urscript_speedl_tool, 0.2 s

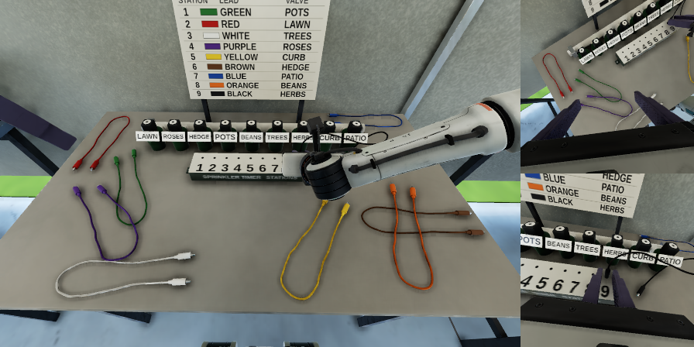R 114 424 426, 1 60 80, 100 0 -1, 23. L -367 217 281, 15 94 31, 90 0 -44, 128. Base. Head 0 50. Camera 495, 0 76 64, 100 0 0

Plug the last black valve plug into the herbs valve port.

speedl(in_tool([0.025, 0.002, -0.119, 0.04, -0.09, -0.03]), a=5) # right
rq_move(209) # right
speedl(in_tool([0.000, 0.000, 0.000, 0.00, 0.00, 0.00]), a=5) # left
rq_move(0) # left
set_base([0.000, 0.000, 0.00])
set_head([0.00, 0.00])
